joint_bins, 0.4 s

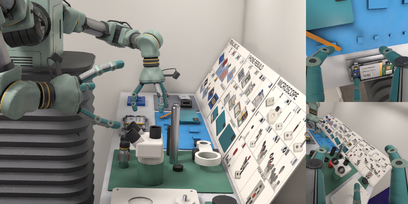R joints 11 121 -85 125 33 84 70, 284 -424 1028, 82 57 -7, 57 -82 3, 142, tips 0 -82 147, 71 41 147, -71 41 147. L joints 64 50 -76 122 -141 104 -32, 419 201 825, 8 -12 -99, 36 -92 14, 119, tips 0 68 147, 58 -34 147, -59 -34 146. Torso joints 330. Base. Camera 348 -1605 1313, 4 97 -25, 100 -3 3

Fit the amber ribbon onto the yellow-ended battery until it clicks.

128 128 128 128 128 128 128 255 128 128 128 128 128 128 128 128 128 113 140 148 113 126 105 154 215 128 128 128 128 128 128 128 128 128 128 128 128 128
